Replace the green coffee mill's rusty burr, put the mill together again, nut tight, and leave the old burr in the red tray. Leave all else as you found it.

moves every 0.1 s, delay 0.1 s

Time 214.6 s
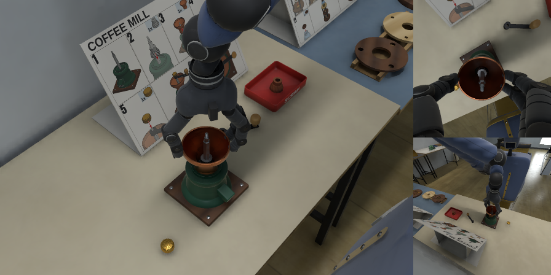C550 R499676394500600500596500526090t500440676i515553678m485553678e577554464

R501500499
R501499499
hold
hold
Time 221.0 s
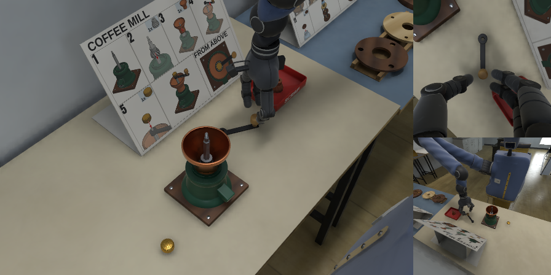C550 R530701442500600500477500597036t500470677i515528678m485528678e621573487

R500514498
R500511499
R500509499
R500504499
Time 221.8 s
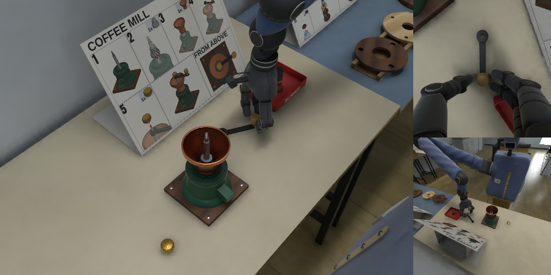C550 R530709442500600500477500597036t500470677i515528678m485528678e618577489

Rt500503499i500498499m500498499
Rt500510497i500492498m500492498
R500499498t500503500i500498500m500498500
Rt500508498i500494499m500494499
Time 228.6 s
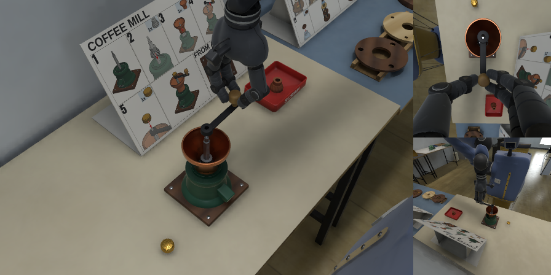C550 R514658410500600500429500570013t500482676i515518678m485517677e609543462

R500502499
R500503499
R500503499
R500503498
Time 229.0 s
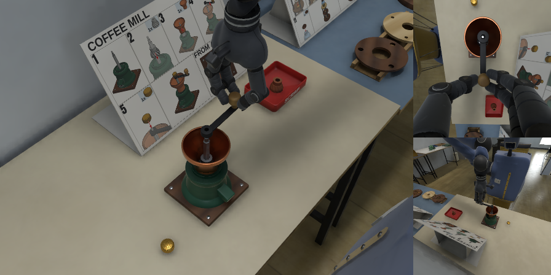C550 R514659411500600500429500570013t500482676i515518678m485517677e608544463

R500503498
hold
hold
hold
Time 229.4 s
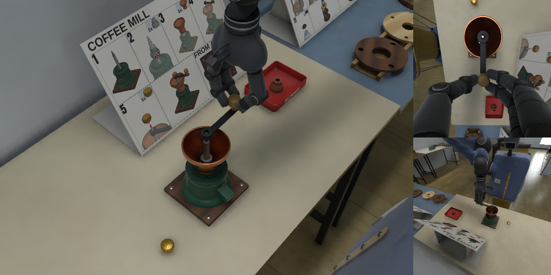C550 R514661411500600500429500570013t500482676i515518678m485517677e607544464

R500500498
hold
R501501499
R501501499
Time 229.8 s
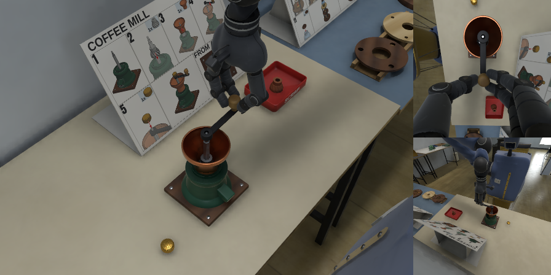C550 R514661410500600500429500570013t500482676i515518678m485517677e607545464

R500501499
R500501498
R500501498
R500501498
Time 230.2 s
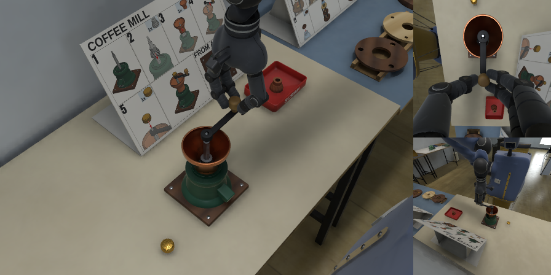C550 R514662410500600500429500570013t500482676i515518678m485517677e607545464

R500501499
R500501499
R500502499
R500502498
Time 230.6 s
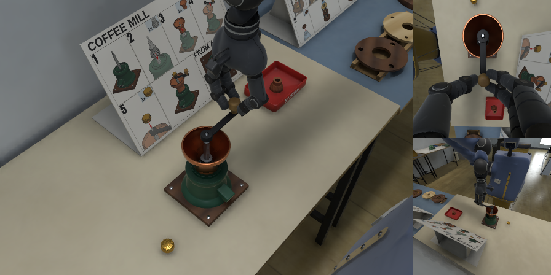C550 R514663411500600500429500570013t500482676i515517678m485517677e606546465

R500502498
R500501498
hold
R500499499
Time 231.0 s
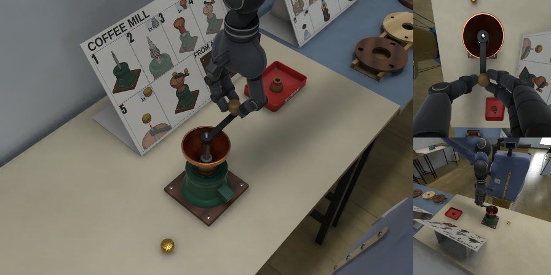C550 R514664410500600500429500570013t500482676i515517678m485517677e605546465

hold
hold
R500499498
R500500498
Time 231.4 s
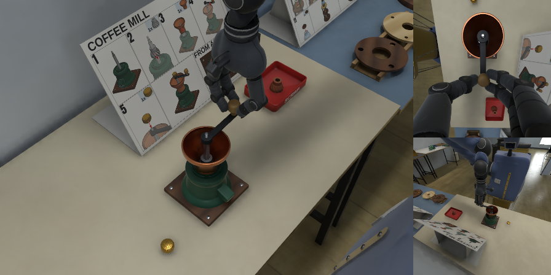C550 R514664410500600500429500570013t500482676i515517678m485517677e605546465

hold
R500500499
hold
hold
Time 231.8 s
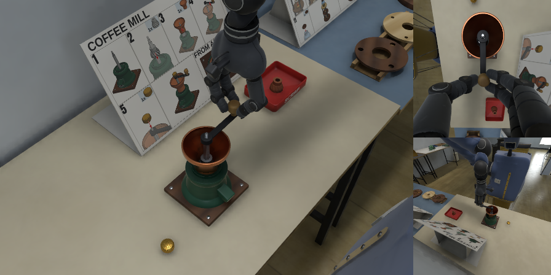C550 R514665411500600500429500570013t500482676i515517678m485517677e605546465

R500499498
hold
Rt500513495i500489496m500489496
Rt500504499i500496499m500496499
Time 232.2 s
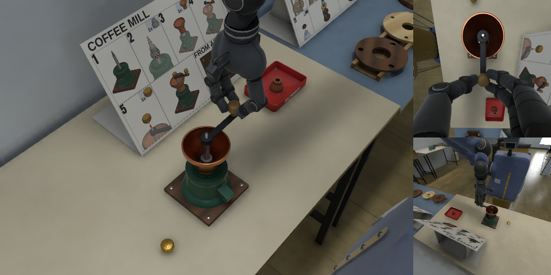C550 R514665410500600500429500570013t500482676i515517678m485517677e605547465

Rt500499500i500501500m500501500
Rt500498500i500502500m500502500
Rt500497500i500503500m500503500
Rt500497500i500504500m500504500
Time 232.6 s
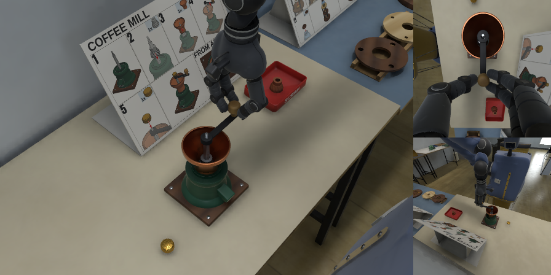C550 R514665410500600500429500570018t500479677i515519678m485519678e605546465

Rt500488500i500512500m500513500
Rm500511500
hold
hold
